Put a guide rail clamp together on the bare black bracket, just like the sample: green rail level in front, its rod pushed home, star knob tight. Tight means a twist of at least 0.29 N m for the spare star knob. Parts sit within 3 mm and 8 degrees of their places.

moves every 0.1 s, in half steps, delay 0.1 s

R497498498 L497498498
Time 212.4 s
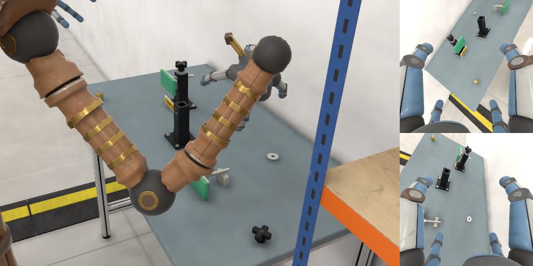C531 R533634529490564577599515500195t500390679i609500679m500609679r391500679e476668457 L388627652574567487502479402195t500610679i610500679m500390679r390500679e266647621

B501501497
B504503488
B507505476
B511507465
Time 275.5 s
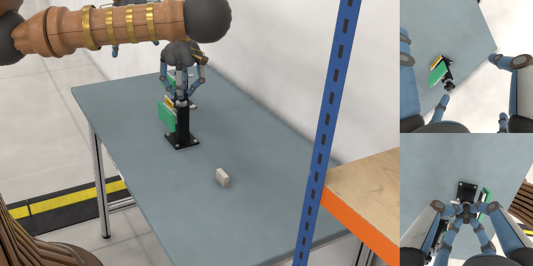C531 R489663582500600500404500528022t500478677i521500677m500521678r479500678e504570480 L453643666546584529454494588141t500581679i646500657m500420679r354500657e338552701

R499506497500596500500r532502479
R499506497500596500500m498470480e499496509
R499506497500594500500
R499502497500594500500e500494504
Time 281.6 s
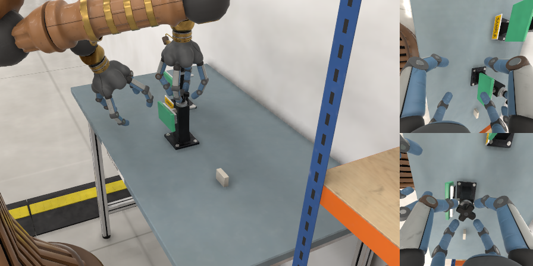C531 R489663581500600500600500494059t500460679i540500679m500539678r460500679e502561483 L450676577544585529516461590120t500570679i570500679m500430679r431500679e435577651

R497498501500406500500e504516498 L552494458508510479500
R497498501500406500500 L547494470506508482500
R496498502500406500500e503516502 L537494480505506484500e514492471
R496500502500406500500 L530496485503506488500
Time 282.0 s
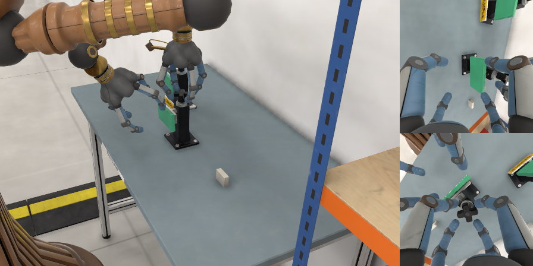C531 R489663581500600500578500562059t500460679i540500679m500539678r460500679e503564482 L461674570556577530516454587121t500571679i570500679m500430679r430500679e441577640

R496498502500406500500e502514504 L522502494501504491500
R497498501501406498500 L516512505
R497498501501406498500e502512501 L511516509
R496500500498406499500 L508516507
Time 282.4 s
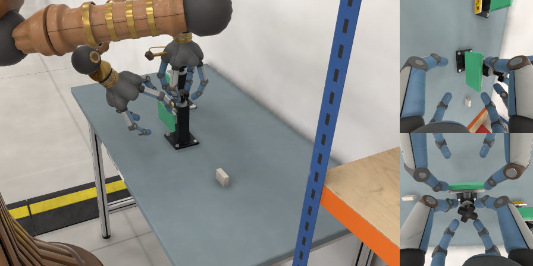C531 R490663581500600501508499600059t500460679i540500679m500539678r460500679e503567481 L466677570560575530516453587121t500571679i570500679m500430679r430500679e441578639

R497498501498406499500e502512504 L502514504
R497498501500406500500 L501510503
R497498501500408500500e501512505 L499508502
R497500501501408498500
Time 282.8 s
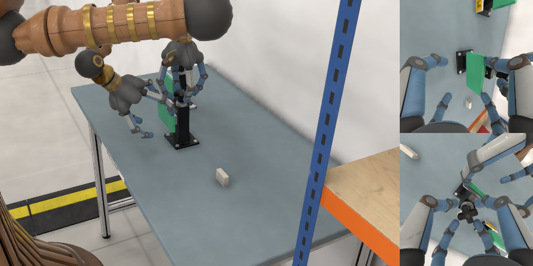C531 R490663581499600500447499585059t500460679i540500679m500539678r460500679e504569481 L467679570560574530515453587121t500571679i570500679m500430679r430500679e441579640

R496498502501406498500e502512501 L497502501t500499500
R497498501500406500500
R497498501498406499500e501508505
R497500501498406499500 Lr501499500
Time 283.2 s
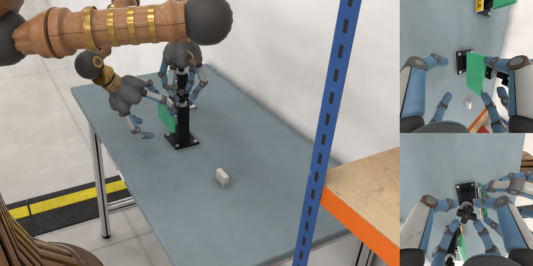C531 R490663581499600500404499528059t500460679i540500679m500539678r460500679e504571481 L467679570560574530515453587122t500571679i570500679m500430679r429501679e441579639

R497498501500406500500e501506503
R497498501500406500500 Lt500498500r501498500
R496498500501406498500e501508503
R496500500500408500500
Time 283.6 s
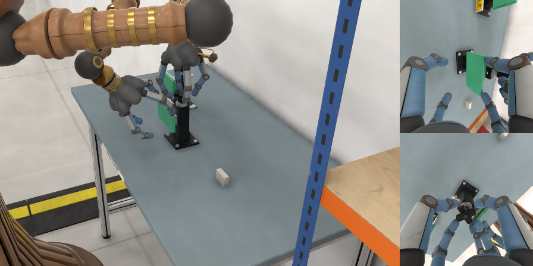C531 R489663581500600500410500457059t500460679i540500679m500539678r460500679e504573481 L467679570560574530515453587121t500571679i570500679m500430679r429501679e441579639

R497498501500436500500
R498498503500474500500e501502503
hold
R497498501 Lt500498500r502498500
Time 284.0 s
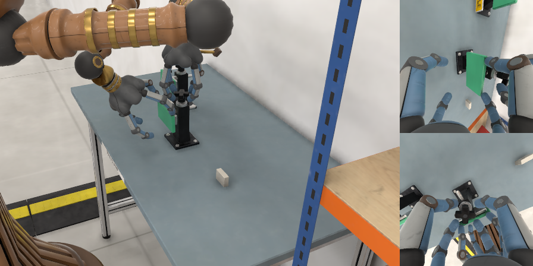C531 R490663581500600499426499433059t500460679i540500679m500539678r460500679e504573481 L467679570560574530515453587121t500571679i570500679m500430679r429500679e441579639

hold
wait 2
R495498504
hold
hold
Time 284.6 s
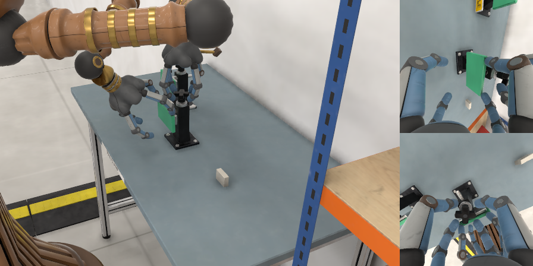C531 R489663582500600499426499433059t500460679i540500679m500539678r460500679e504573481 L467679570560574530515453587121t500571679i570500679m500430679r429500679e441579639

hold
Rt500504500i496500500m500497500r503500500 Lt500498500
Rt500509500i491500500m500491500r509500500
Rt500512500i488500500m500489500r511500500 Lr503498500
Rt500512500i488500500m500489500r512500500
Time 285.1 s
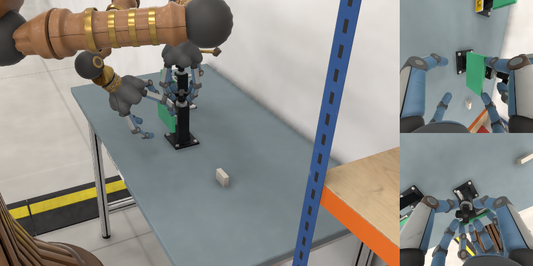C531 R489663582500600499426499433048t500467679i534500679m500534679r465500679e504573481 L467679570560574530515453587121t500570679i570500679m500430679r429500679e441579639

Rt500512500i488500500m500488500r512500500
Rt500511500i487500500m500488500r512500500
Rt500499500i494500500m500493500r507500500
R497500501t500503497i496500497m500496497r504500497 Lt500497500
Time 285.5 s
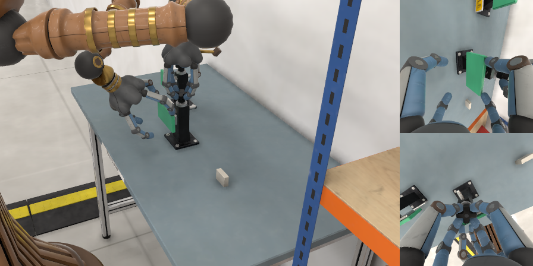C531 R489663582500600500426499433026t500478681i523500681m500524680r476500680e504573481 L467679570560574530515453587121t500570679i570500679m500430679r429500679e441579639

Rt500508495i491500494m500491494r509500494
Rt500511495i488500492m500489493r512500493
R497498501501502498500t500509496i489500494m500490495r510500495
R497498501501514498500
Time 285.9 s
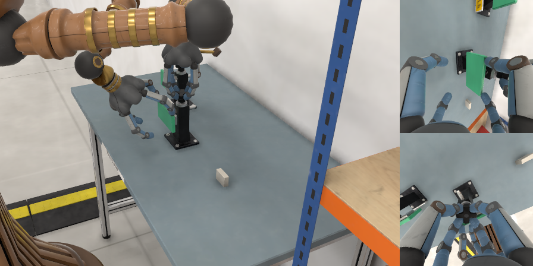C531 R489663582500600500426499433025t500478679i522500679m500523679r477500679e504573481 L467679570560574530515453587121t500570679i570500679m500430679r430500679e441579639

R497498501500532500500i490499495
R497498501500562500500e500496504 Lt500498500
R497498501500584500500t500509496i489499494m500489494r511499494
R497498501500592500500t500510495i487499493m500487493r513499493e500496504
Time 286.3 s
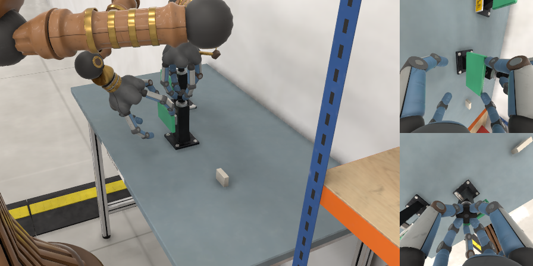C531 R489663582500600500407500463025t500478679i522500679m500523679r477500679e504573481 L467679570560574530515453587121t500570679i570500679m500430679r430500679e441579639

R498496499500594500500t500511495i485499493m500486493r514499493
R497496501500596500500e499492506
R497496501500596500500
R497496501500594500500i486499492e499492506
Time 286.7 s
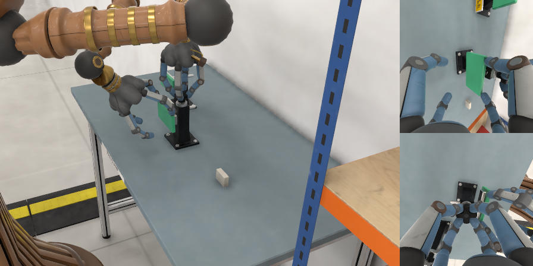C531 R489663582500600500406500534024t500478679i522500679m500523678r477501678e504571481 L467679570560574530515452587121t500570679i570500679m500430679r430500679e441579639

R497498501500594500500
R497498501500594500500e500494504
R497496501500594500500
R497496501500594500500e499494506
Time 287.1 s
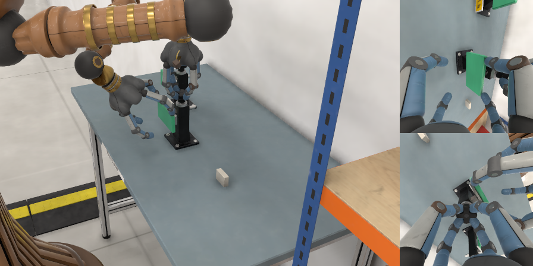C531 R489663582500600500460500592024t500478679i522500679m500523678r478501678e504569482 L467679570560574530515453587121t500570679i570500679m500430679r430500679e441579639

R497496501500594500500
R499496502500594500500e499492506
R499496502500596500500 Lr503499501
R497496501500596500500e499490506
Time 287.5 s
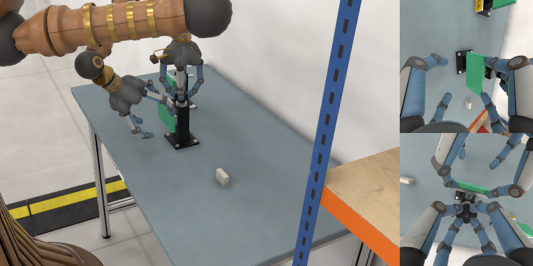C531 R489663582500600500523500597024t500478679i522500679m501523678r478501678e503567482 L467679570560574530515453587121t500570679i570500679m500430679r430500679e441579639

R497496501500594500500
R497496501500594500500e498490508 Lr503499500
R497496501500594500500m498487493r513498493
R500496500500594500500e498490503
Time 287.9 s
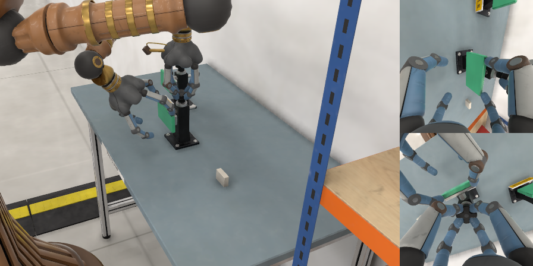C531 R489664582500600500582500557024t500478679i522500679m500522678r478501678e503564483 L467679570561574530515452587121t500570679i570500679m500430679r430500680e441579639

R500496500500594500500 Lr502499499
R497496501498594499500e498486508
R497496501498596499500
R497496501501596498500e497486505
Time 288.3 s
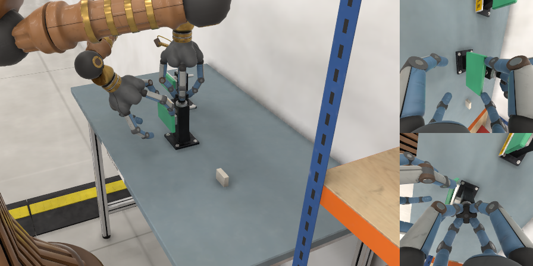C531 R489664582499600500598501479024t500478679i522500678m500522678r478500678e502561484 L467679570560574530515453587121t500570679i570500679m500430679r430500679e441579639

R498496499501594498500
R498496499500588500500e496484507
R498496499500558500500
hold
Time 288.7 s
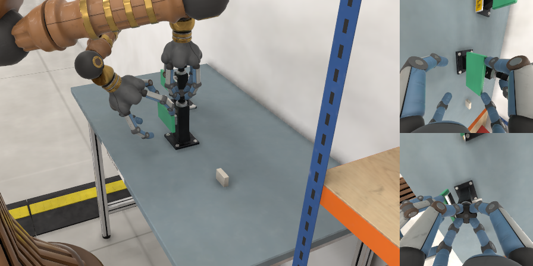C531 R489664582499600500570501429024t500478679i522500678m500522678r478500678e501558484 L467679570560574530515453587121t500570679i570500679m500430679r430500679e441579639

hold
R497496501498500499500
hold
hold
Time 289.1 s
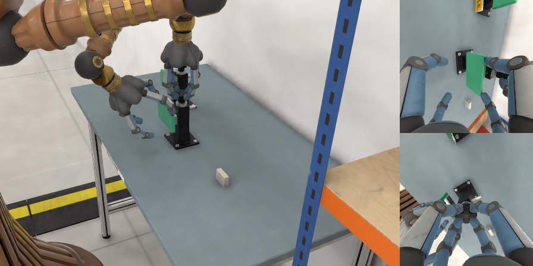C531 R489664582500600500567500426024t500478679i522500678m500522678r478500678e501557485 L467679570560574530515453587121t500570679i570500679m500430679r430500679e441579639

Rt500509495i489498494m499490495r511498494
Rt500503498i496499498m500496498r504499498
Rt500499500i501500500m500501500r499500500 Lr503499500
Rt500499500i501500500r499500500
Rt500499500i502500500m500502500r498500500
Rt500498500i502500500m500502500r498500500
Rt500495500i505500500m500505500r495500500
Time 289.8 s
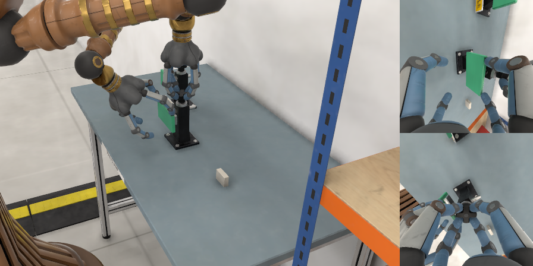C531 R489663582500600500567500426030t500475679i525500679m500525679r475500679e501557485 L467679570560574530515453587121t500570679i570500679m500430679r430500679e441579639

Rt500488499i510500500m500511500r490500500
Rt500485499i514500500m500515500r486500500
Rt500490500m500511500
Rr494500500 Lt500499500
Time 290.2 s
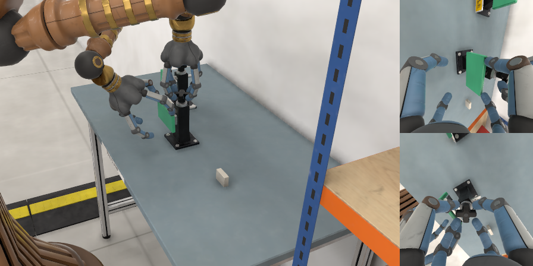C531 R489663582500600500567500426057t500461679i537500679m500538678r462500679e501557485 L467679570560574530515453587121t500570679i570500679m500430679r430500679e441579639

hold
R497498501500498500500
R497498501500490500500
R496500502501476498500
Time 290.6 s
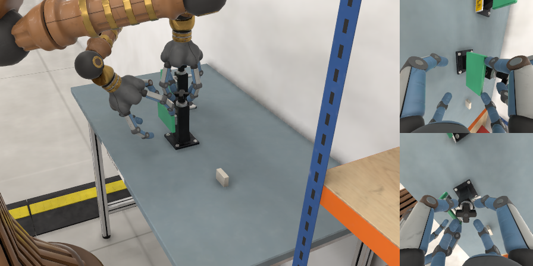C531 R489663582500600500571500430060t500460679i540500679m500540678r461500679e501557485 L467679570560574530515453587121t500570679i570500679m500430679r430500679e441579639

R496500502501448498500 Lt500498500
R497500501500420500500e504518500
R497498501500408500500
R497498501500406500500e504518498
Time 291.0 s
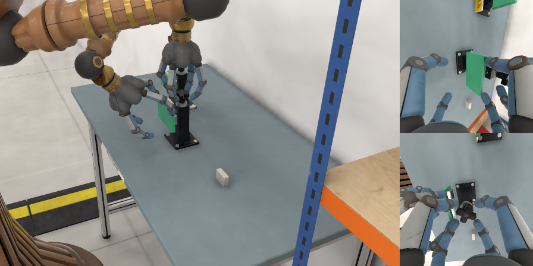C531 R489663582500600500597500474060t500460679i540500679m500540679r461500679e502560484 L467679570560574530515453587121t500570679i570500679m500430679r430500679e441579639

R496500500500406500500
R497498501500406500500e503518502
R499498502500406500500
R497500501500406500500e503516502
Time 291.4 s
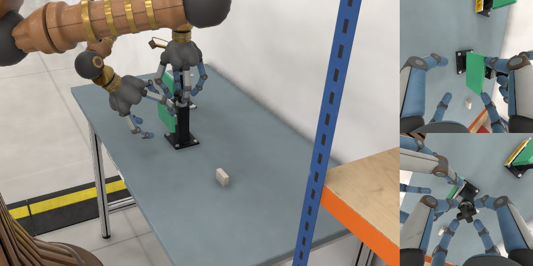C531 R489663582500600501589500545060t500460679i540500679m500540679r461500679e503564483 L467679570560574530515453587121t500570679i570500679m500430679r430500679e441579639

R498500499498406499500
R497498501499406497500e503512499
R496498502500406500500 Lr503499501
R497498501500406500500e502512501
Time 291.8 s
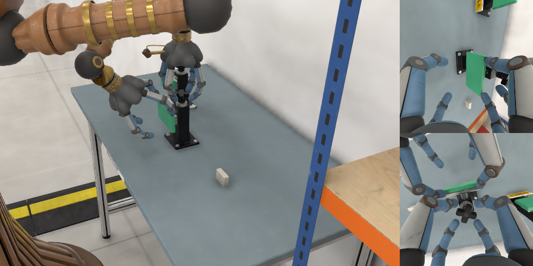C531 R489663582500600500536500593060t500460679i540500679m500540679r461500679e503567482 L467679570560574530515453587121t500570679i570500679m500430679r430500679e441579639

R497500501500408500500
R497500501500408500500e502510501
R497498501500406500500
R497498501501406498500e501514505 Lr502499499
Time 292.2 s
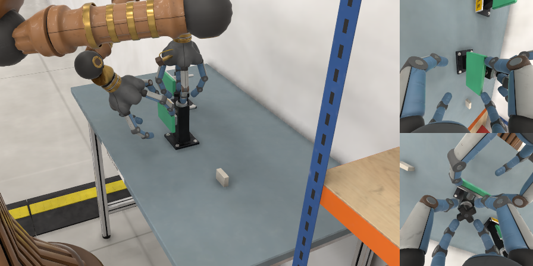C531 R489663582499600500465500594060t500460679i540500679m500540679r461500679e504569482 L467679570561574530515452587121t500570679i570500679m500430679r430500680e441579639

R497498501501406498500
R497498501498406499500e501508505
R497500501498406499500
R496498502500406500500e502510501
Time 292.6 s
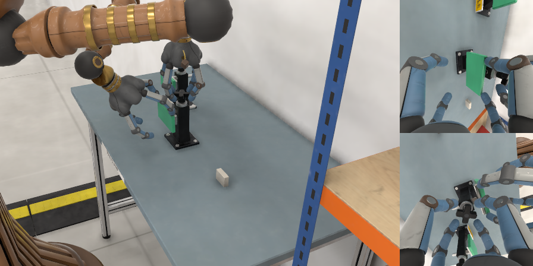C531 R489663582500600500412500547060t500460679i540500679m500540679r461500679e504571482 L467679570560574530515453587121t500570679i570500679m500430679r430500679e441579639

R496498502500406500500
R497498501501406498500e501508503
R496500500500406500500
R497498501500406500500e501506503
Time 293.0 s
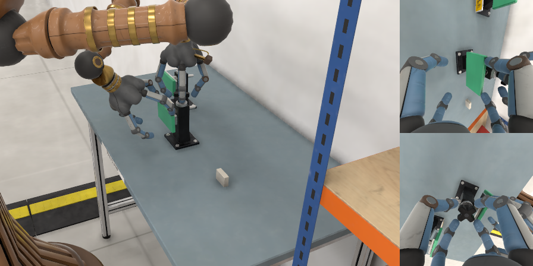C531 R489663582500600500403500476060t500460679i540500679m500540679r461500679e504572481 L467679570560574530515453587121t500570679i570500679m500430679r430500679e441579639

R497498501500408500500
R497498501500432500500
R497500501501470498500
hold
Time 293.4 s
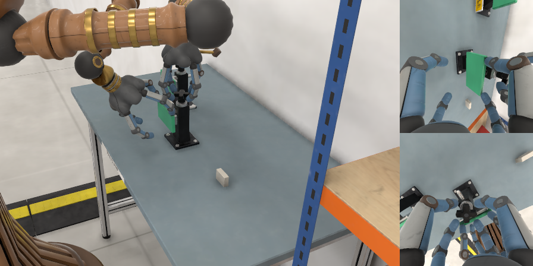C531 R489663582500600500426500433060t500460679i540500679m500540679r461500679e504574481 L467679570560574530515453587121t500570679i570500679m500430679r430500679e441579639

hold
R497498501t500501500i499500500
Rt500507500i494500500m500495500r506500500 Lr502498500
Rt500512500i488500500m500489500r511500500
Rt500513500i488500500m500489500r512500500
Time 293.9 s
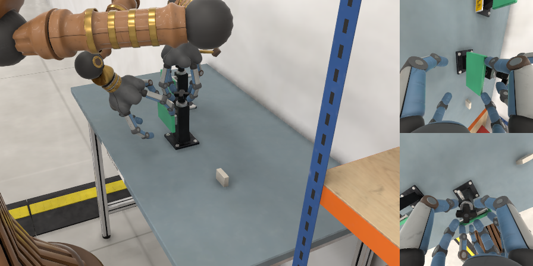C531 R489663582500600500426500433049t500467679i535500679m500536679r465500679e504574481 L467679570560574530515453587121t500570679i570500679m500430679r430500679e441579639

Rt500513500i487500500m500488500r512500500 Lt500498499
Rt500512500i487500500m500488500r513500500
Rt500506500i494500500m500488500r511500500
Rt500503498i497500498m500499499r503500498
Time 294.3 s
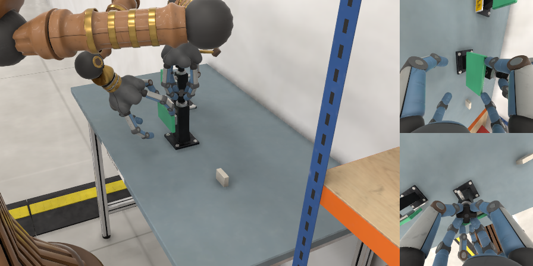C531 R489663582500600500426500433027t500478681i524500681m500525680r476500680e504574481 L467679570560574530515453587121t500570678i570500679m500430679r430500679e441579639

Rt500507495i491500494m500494495r507499494 Lt500498500
Rt500511493i485500491m500489492r512499491 Lt500498501
Rt500512493i484499491m500486492r515499491
R497496501500506500500t500511494i485499492r514499493 Lr502499501
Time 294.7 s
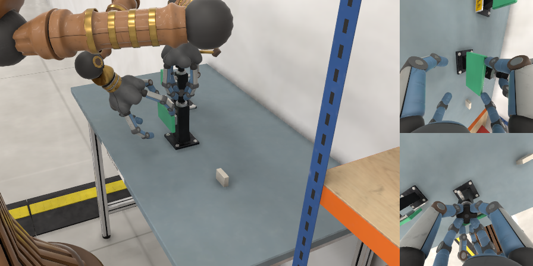C531 R489664582500600500426500433025t500479679i522501679m500524678r477501678e504574481 L467679570560574530515453587121t500570679i570500679m500430679r430500679e441579639

R497496501500518500500e500496504
R497496501500544500500t500510495r513498493 Lt500499500
R496496500500574500500e500496504
R497496501500590500500 Lr502499500
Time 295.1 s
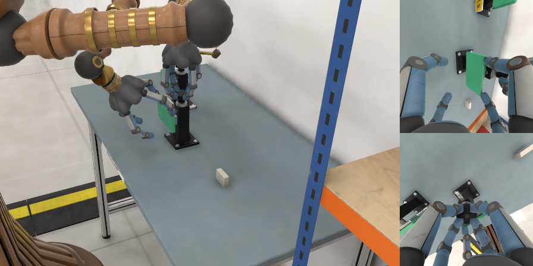C531 R489664582500600500412500453024t500479679i522501679m500523678r477501678e504573481 L467679570560574530515452587121t500570679i570500679m500430679r430500679e441579639

R497496501500594500500e500496504
R496496502499594502500e500492504
R496496502499594502500 Lr502499499
R496496502500596500500e500496504
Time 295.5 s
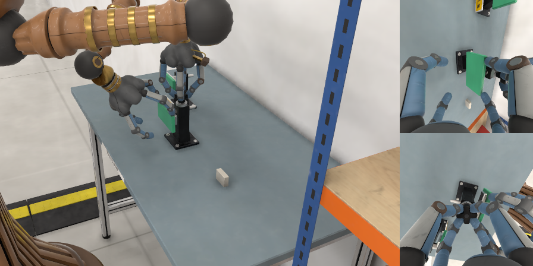C531 R489664582500600500403500523024t500479679i522500679m500523678r478501678e504571482 L467679570560574530515452587121t500570679i570500679m500430679r430500679e441579639

R497496501500596500500i486498493r513497494
R497496501500594500500e499492506
R497496501500594500500
R496496502500594500500e499490506 Lr501498500
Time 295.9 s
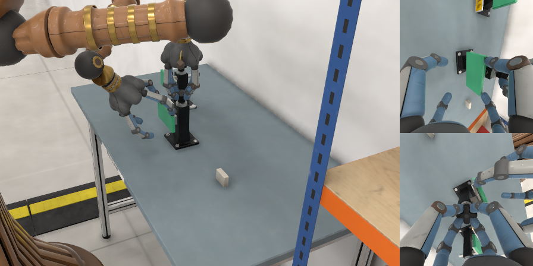C531 R489664582500600500443500582024t500479679i522500679m500523678r478501678e504569482 L467679570560574530515453587121t500570679i570500679m500430679r430500679e441579639

R497496501500594500500
R497496501500594500500e499494506 Lt500498500
R497496501500594500500m499488494r513497493
R497496501500594500500e499492502
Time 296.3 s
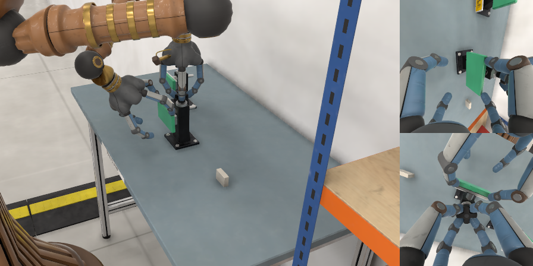C531 R489664582500600500512500599024t500479679i522500679m500523678r478500678e503567482 L467679570560574530515453587121t500570679i570500679m500430679r430500679e441579639

R497494501500594500500
R497494501500594500500e499492502
R497496501501596498500
R497494501501596498500e498488503
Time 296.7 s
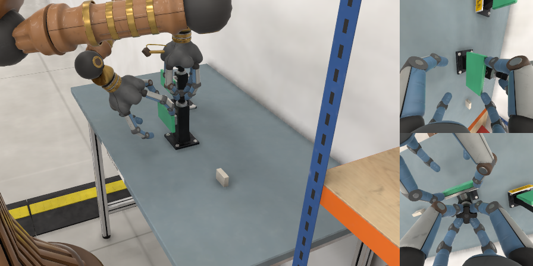C531 R489664582500600500581500559024t500479679i522500679m500523678r478500678e503565483 L467679570560574530515453587121t500570679i570500679m500430679r430500679e441579639

R497494501500594500500
R499496502500594500500e498488508
R499494502500594500500 Lt500498499
R497494501500594500500e497486505 Lr502498501
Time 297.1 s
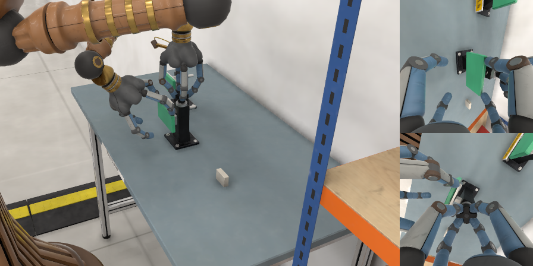C531 R489664582500600500600500499024t500479679i522500679m500523678r478500678e503562484 L467679570560574530515453587121t500570679i570500679m500430679r430500679e441579639

R497494501501594498500
R497494501501594498500t500511494i485497492m499489494r513496493e497486505
R497494501500580500500 Lt500498500
R497494501500542500500 Lr501499500
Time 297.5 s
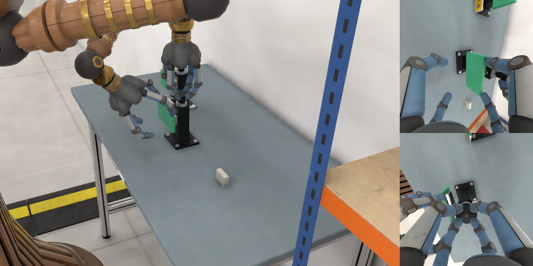C531 R489664582500600500575500434024t500479679i522500679m500523678r478500678e502559485 L467679570560574530515453587121t500570678i570500679m500430679r430500679e441579639

R497494501500512500500 Lt500498501
hold
Rm499490495
hold
